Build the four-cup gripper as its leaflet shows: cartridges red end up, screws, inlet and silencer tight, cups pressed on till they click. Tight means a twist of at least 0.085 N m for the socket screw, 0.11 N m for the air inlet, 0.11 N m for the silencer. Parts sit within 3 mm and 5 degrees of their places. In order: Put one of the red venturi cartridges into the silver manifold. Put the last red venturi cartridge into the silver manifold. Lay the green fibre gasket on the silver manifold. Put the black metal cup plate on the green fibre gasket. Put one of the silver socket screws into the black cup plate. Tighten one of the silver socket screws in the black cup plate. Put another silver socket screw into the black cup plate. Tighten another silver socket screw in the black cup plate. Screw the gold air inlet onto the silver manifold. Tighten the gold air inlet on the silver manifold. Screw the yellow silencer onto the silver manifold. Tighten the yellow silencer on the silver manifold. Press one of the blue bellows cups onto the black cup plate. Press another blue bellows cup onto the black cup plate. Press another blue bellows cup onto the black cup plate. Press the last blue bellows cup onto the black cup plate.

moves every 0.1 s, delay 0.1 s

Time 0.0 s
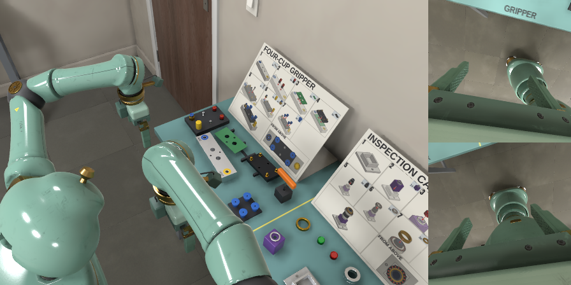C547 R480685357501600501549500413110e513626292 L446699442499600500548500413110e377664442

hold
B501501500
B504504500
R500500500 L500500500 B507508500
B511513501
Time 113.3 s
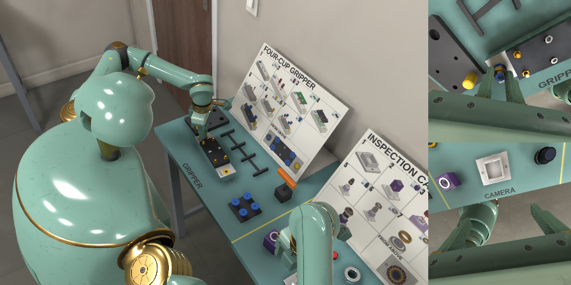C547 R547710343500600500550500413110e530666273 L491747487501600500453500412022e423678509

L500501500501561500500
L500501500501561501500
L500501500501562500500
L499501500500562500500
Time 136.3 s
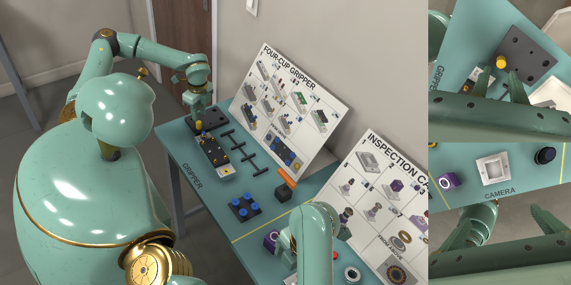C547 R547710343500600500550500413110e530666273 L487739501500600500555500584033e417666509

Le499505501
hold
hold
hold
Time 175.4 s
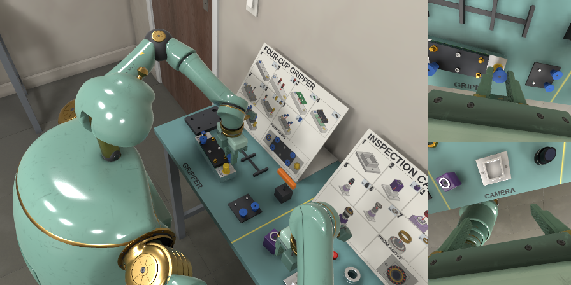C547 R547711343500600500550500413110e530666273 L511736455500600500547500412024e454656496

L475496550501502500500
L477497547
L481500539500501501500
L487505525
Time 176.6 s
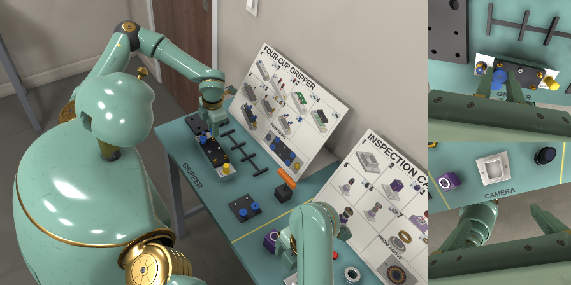C547 R547710343500600500550500413110e530666273 L499738480500600500544500410024e437658504

L500509500
L500507500
L500508500
L500512500
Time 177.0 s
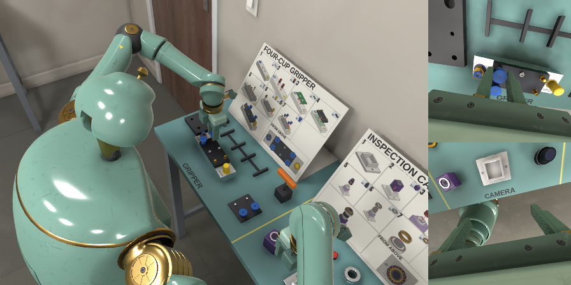C547 R547710343500600500550500413110e530666273 L499742480500600500544500410024e437659504

L500513500
L500511500
L500510500
L499504500
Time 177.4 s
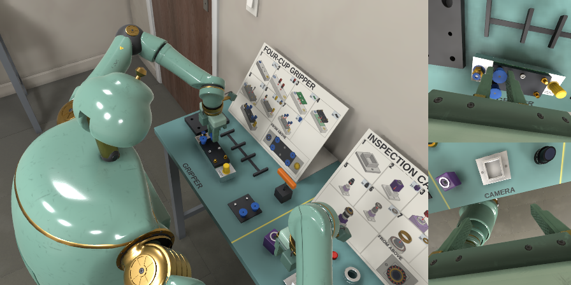C547 R547710342500600500550500413110e530666273 L499743480501600501544500410024e438660504

L499499500
L500498500
L500497500
hold
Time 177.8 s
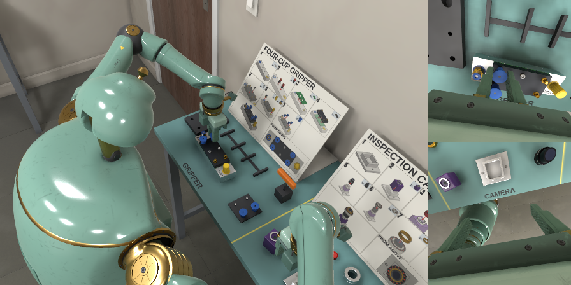C547 R547710343500600500550500413110e530666273 L499743480500600500544500410024e438660504

hold
L500499500
L500500500500500500510
L500501500500500500509
hold
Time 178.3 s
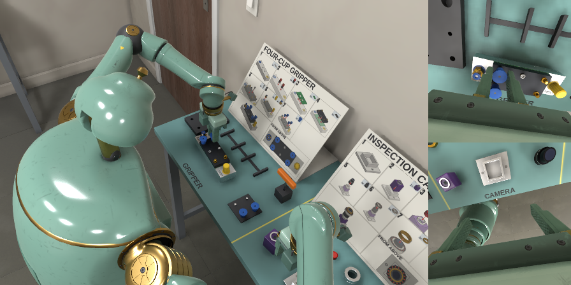C547 R547710343500600500550500413110e530666273 L500743480500600500544500410034e438660504

hold
L499498500
L499493500
L500485499
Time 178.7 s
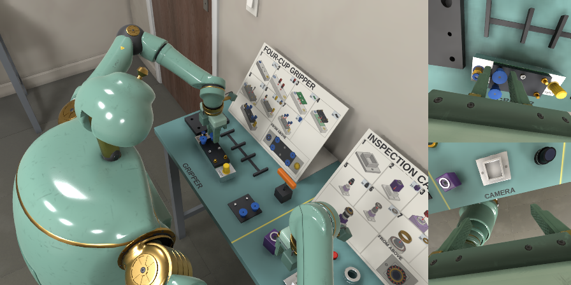C547 R547710343500600500550500413110e530666273 L499743480500600500544500410033e437660504

L502474493
L504468485
L509480469
L515497454500499500500e533493486
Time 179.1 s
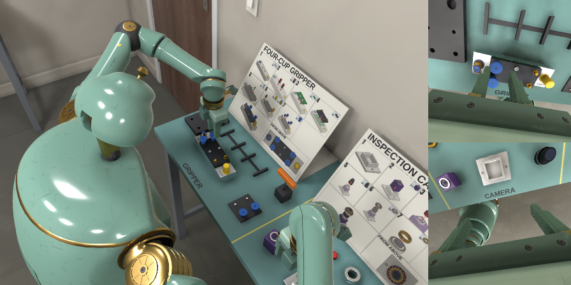C547 R547710343500600500550500413110e530666273 L501733476501600501544500410033e439654502

L518508446500498500500
L518509445
L517509444500499500500
L517508445499498500500
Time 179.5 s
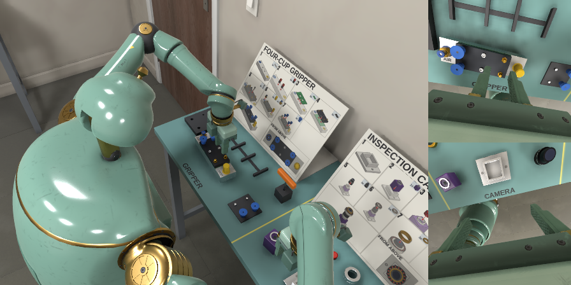C547 R547711343500600500550500413110e530666273 L508735454500600501546501411033e457655493

L518509444
L518509445499498499500
L518509445
L518509445
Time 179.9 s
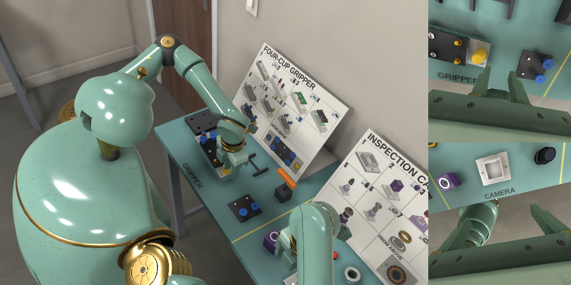C547 R547710343500600500550500413110e530666273 L515739431500600501548501413033e473658480

L516510448499499500500
L514510455499498500500
L510512471
L505512486
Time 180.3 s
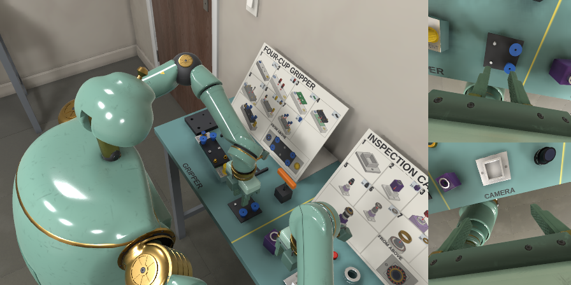C547 R548710343500600500550500413110e530666273 L521743411499600501550501413033e484663465

L501508495500500499500
hold
L500500500
hold
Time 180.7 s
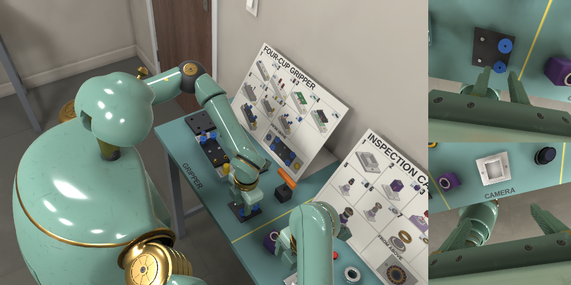C547 R547710343500600500550500413110e530666273 L522746408500600501550501413033e484664464

hold
L500503500
L500506500
L500508501
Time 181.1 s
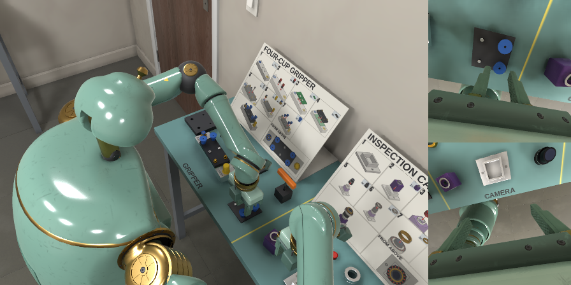C547 R547710343500600500550500413110e530666273 L522748409500600501550501413033e485665464

L500509501
L500513500
L500516500
L499512500
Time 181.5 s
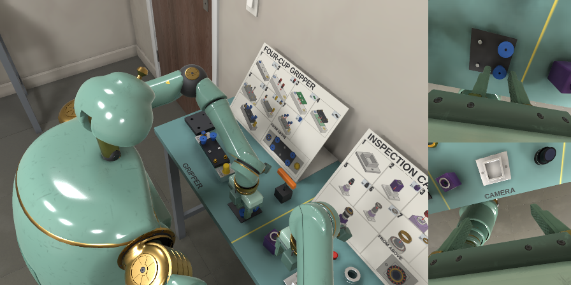C547 R547710343500600500550500413110e530666273 L523753409500600501550501413033e485669463

hold
hold
hold
L500500500500500500484
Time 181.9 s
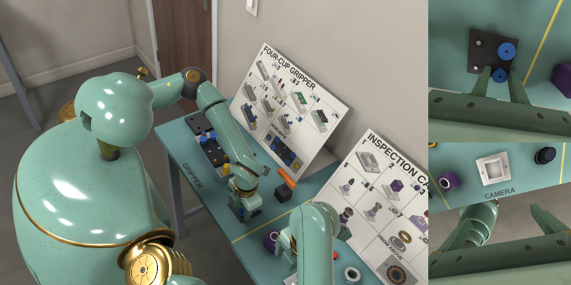C547 R547710343500600500550500413110e530666273 L522754409500600501550501413033e485670463

hold
hold
L499499500500500500492
L499496500
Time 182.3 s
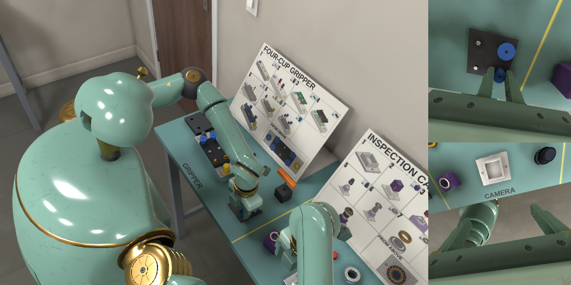C547 R547710343500600500550500413110e530666273 L522754409500600501550500413019e485670463

L500490500
L498478503
L495465508
L489468521500501500506
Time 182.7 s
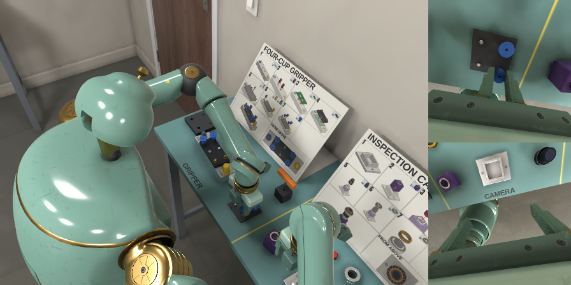C547 R547710343500600500550500413110e530666273 L522746410500600501550500413021e484664466

L483479536500502500504
L478488548500502500504
L475491551500502501500
L475491551500502501490
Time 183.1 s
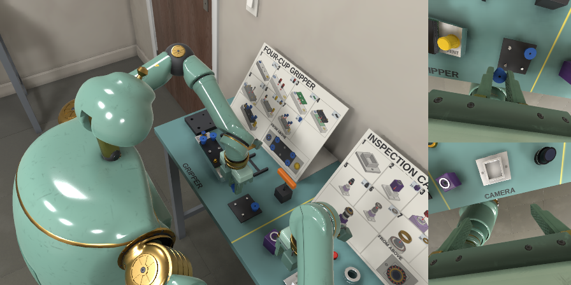C547 R547710343500600500550500413110e530666273 L514739428501600500548500412024e472658481

L475491551501502501500
L476492550501502501500
L477493546501502501500
L482497536501502500500
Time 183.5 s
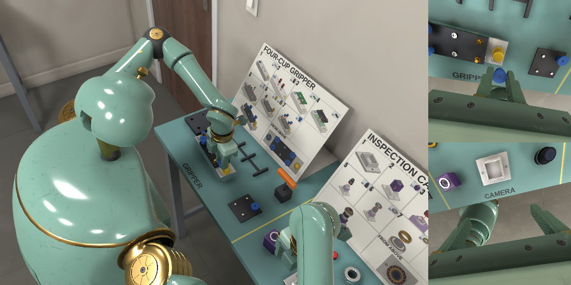C547 R547710343500600500550500413110e530666273 L504736448500600500545500411024e455654495

L488503523
L494506511
L498504504500500501500
hold
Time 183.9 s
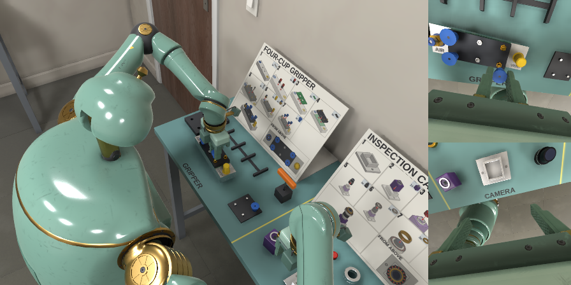C547 R547711343500600500550500413110e530666273 L501737455500600500544500410024e450655498

hold
hold
L500504500
L500508500
L500510501
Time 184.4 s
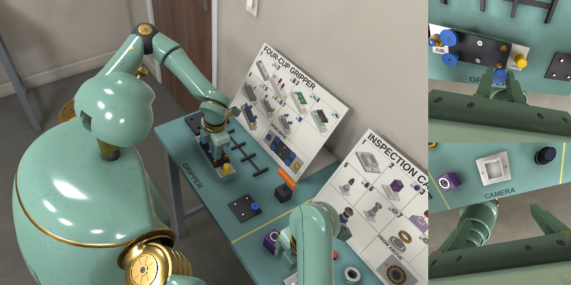C547 R547710343500600500550500413110e530666273 L501738455500600500544500410024e450656498

L500509501
L500508500
L499508499
L499512500
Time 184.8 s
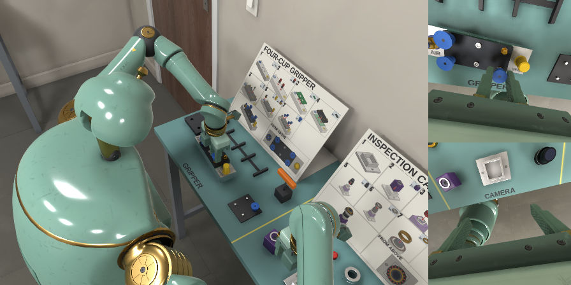C547 R547710343500600500550500413110e530666273 L501742455500600500544500410024e451658498

L500512500
L500511500
L500510500
L500505500
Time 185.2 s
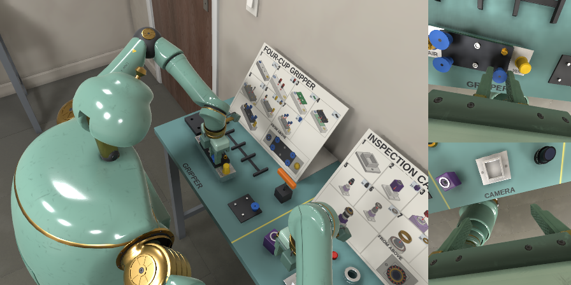C547 R547710342500600500550500413110e530666273 L501743455501600501544500410024e452658498

L500499500
L500498500
hold
L500498500
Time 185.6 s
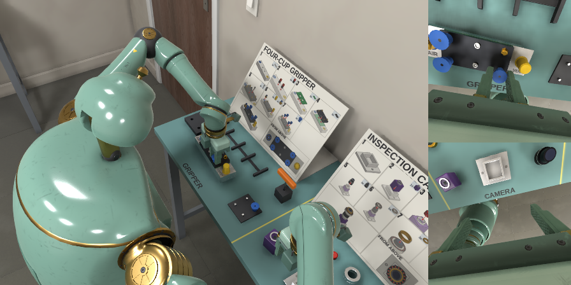C547 R547711343500600500550500413110e530666273 L501743455500600500544500410024e452658498

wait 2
L500499500
L500501500500500500510
L500501500500500500509
hold
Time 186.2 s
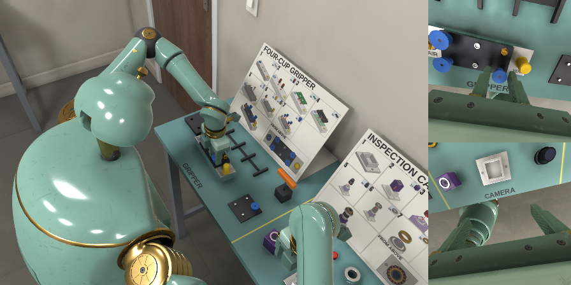C547 R547710343500600500550500413110e530666273 L501744455500600500544500410033e452659498

hold
L499499500
L499494500
L500488500
L500477498
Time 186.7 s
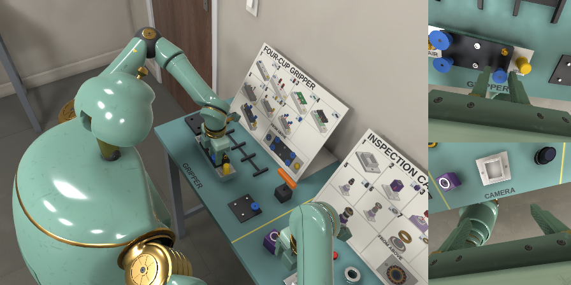C547 R547710343500600500550500413110e530666273 L501742455500600500544500410033e451657498

L502470495
L513479482
L524494468500499500500
L530506461500498500500
